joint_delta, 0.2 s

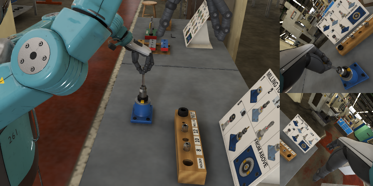R joints 126 2 -43 43 48 -113 29, 564 -104 529, 0 0 -100, 100 0 0, 96, tips 15 -12 123, 21 106 124, 4 106 125. L joints 113 83 -96 116 68 -65 36, 494 408 215, 9 8 -99, -100 0 -9, 0, tips 14 -41 124, 22 -47 124, 5 -58 126. Torso joints 306. Base. Camera 450 -661 691, 3 88 -48, 100 -2 3

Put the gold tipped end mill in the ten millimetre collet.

L498502499501498504502500t502487495i499506497m500508496
